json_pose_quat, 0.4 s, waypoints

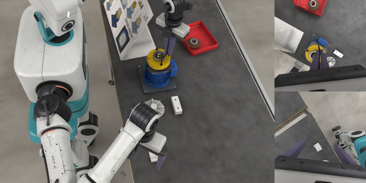R 320 -360 229, 0 0 -100, -83 55 0, 116. L 480 113 194, 0 1 -100, 74 -67 -1, 5. Base. Camera 256 -760 1212, 6 55 -83, 100 -9 1
{"right": {"position": [0.320, -0.360, 0.229], "rotation": [0.001, -0.473, 0.881, -0.001], "gripper": 0.116}, "left": {"position": [0.480, 0.113, 0.194], "rotation": [0.003, -0.915, -0.404, -0.001], "gripper": 0.005}, "base": [0.000, 0.000, 0.000]}

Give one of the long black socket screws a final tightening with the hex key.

{"left": {"position": [0.472, 0.117, 0.196], "rotation": [0.000, -0.869, -0.495, -0.002], "gripper": 0.000}}
